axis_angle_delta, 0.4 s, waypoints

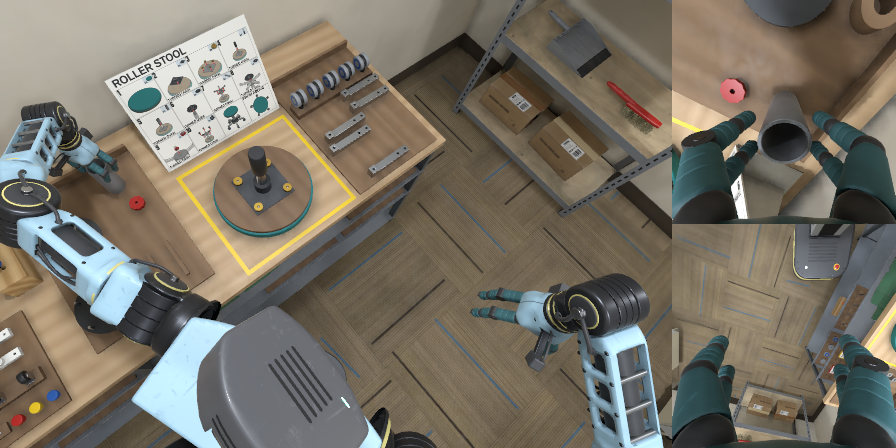R 377 -302 1188, 0 0 -100, 0 100 0, 112, tips 19 -66 131, 19 66 131, -19 66 131, -19 -66 131. L 261 735 900, 0 0 -100, -17 99 0, 58, tips 19 37 131, 19 -37 131, -19 -37 131, -19 37 131. Base. Camera 118 -10 1861, 34 11 -93, 51 -86 9

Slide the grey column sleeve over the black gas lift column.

right position: 0.0 0.0 0.0; rotation: 0.68 -0.74 -0.01 0.1
left position: 0.0 0.0 -0.1; rotation: 0.98 -0.20 0.03 0.2; gripper: 3.9; thumb: 0.0 -1.2 0.0; index: 0.0 1.2 0.0; middle: 0.0 1.2 0.0; ring: 0.0 -1.2 0.0
base: 0.1 0.1 0.0
